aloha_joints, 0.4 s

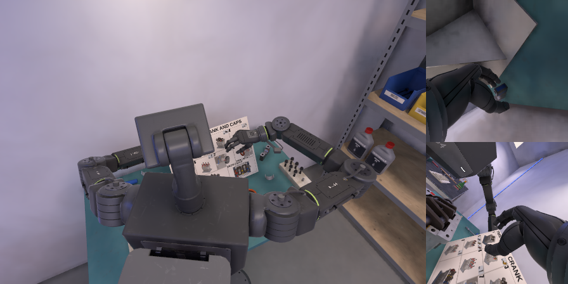R joints 69 59 -74 109 151 -58 -88, 406 -87 297, -7 63 -78, -32 72 61, 44, tips 13 11 104, 20 67 105, 5 67 105, -8 34 56, -18 33 50. L joints 56 49 -86 81 -48 29 24, 571 169 48, 77 -30 -56, 48 85 21, 43, tips 13 -12 105, 20 -67 105, 5 -67 105, -9 -33 56, -18 -33 50. Torso joints 732. Base. Camera -206 -99 976, 69 10 -72, 10 -99 -4
[0.976, 0.860, -1.494, 1.405, -0.840, 0.514, 0.427, 0.54, 0.013, -0.012, 0.105, 0.020, -0.067, 0.105, 0.005, -0.067, 0.105, -0.009, -0.033, 0.056, -0.018, -0.033, 0.050, 1.208, 1.038, -1.291, 1.902, 2.642, -1.020, -1.544, 0.55, 0.013, 0.011, 0.104, 0.020, 0.067, 0.105, 0.005, 0.067, 0.105, -0.008, 0.034, 0.056, -0.018, 0.033, 0.050, 0.732, 0.000, 0.000, 0.000]

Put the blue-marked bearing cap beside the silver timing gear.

[0.989, 0.826, -1.505, 1.383, -0.851, 0.505, 0.447, 0.53, 0.013, -0.011, 0.105, 0.020, -0.068, 0.104, 0.005, -0.067, 0.105, -0.008, -0.034, 0.055, -0.018, -0.033, 0.050, 1.207, 1.038, -1.291, 1.902, 2.643, -1.020, -1.544, 0.54, 0.013, 0.010, 0.104, 0.020, 0.068, 0.105, 0.005, 0.067, 0.105, -0.008, 0.034, 0.056, -0.018, 0.033, 0.050, 0.732, 0.000, 0.000, 0.000]
